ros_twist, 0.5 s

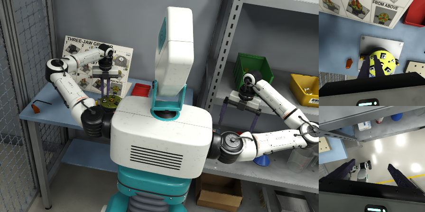R 349 -320 182, 0 0 -100, -34 -94 0, 128. L 524 352 99, 0 0 -100, 32 -95 0, 16. Base. Camera -704 -26 969, 81 5 -58, 15 -98 12

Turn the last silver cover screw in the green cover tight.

right_twist: {linear: {x: 0.000, y: 0.000, z: 0.000}, angular: {x: 0.00, y: 0.00, z: 0.00}}
right_gripper: {position: 0.128}
left_twist: {linear: {x: 0.000, y: 0.000, z: 0.001}, angular: {x: 0.00, y: 0.00, z: 2.21}}
left_gripper: {position: 0.016}
cmd_vel: {linear: {x: 0.000, y: 0.000}, angular: {z: 0.000}}
